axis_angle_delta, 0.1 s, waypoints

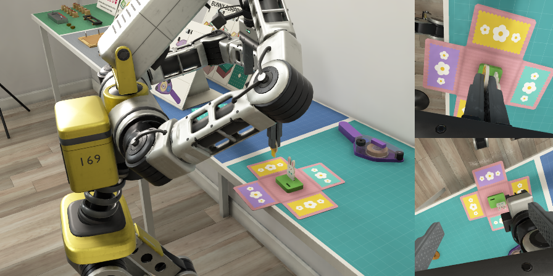R 313 -135 323, 0 0 -100, 0 100 0, 110. L 386 -63 111, 0 0 -100, 100 9 0, 3. Base. Camera -92 -1053 713, 26 84 -47, 95 -32 -5

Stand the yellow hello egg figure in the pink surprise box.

right position: 0.1 0.0 0.0
left position: 0.5 -4.4 -0.9; rotation: -0.18 0.19 0.97 1.6; gripper: 0.4
